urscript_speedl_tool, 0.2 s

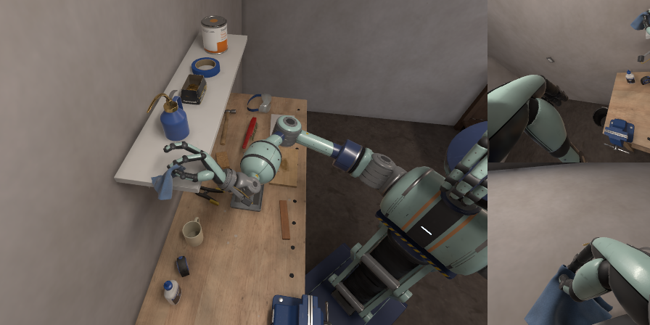R -174 539 420, -92 -10 -38, -13 -85 52, 17, tips 26 54 117, 21 66 127, 4 106 125, -13 107 121. L 378 354 280, 0 100 0, 81 0 59, 96, tips 15 12 123, 21 -106 124, 4 -106 125, -13 -107 122. Camera 1144, 0 76 64, 100 0 0

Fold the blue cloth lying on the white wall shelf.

speedl(in_tool([0.009, -0.017, -0.029, -0.06, 0.10, -0.09]), a=5) # right
rq_move(249) # right
set_thumb([0.000, 0.000, 0.000]) # right
set_index([0.000, 0.000, 0.000]) # right
set_middle([0.000, 0.000, 0.000]) # right
set_ring([0.000, 0.000, 0.000]) # right
speedl(in_tool([0.000, 0.000, 0.000, 0.00, 0.00, 0.00]), a=5) # left
rq_move(0) # left
set_thumb([0.000, 0.000, 0.000]) # left
set_index([0.000, 0.000, 0.000]) # left
set_middle([0.000, 0.000, 0.000]) # left
set_ring([0.000, 0.000, 0.000]) # left
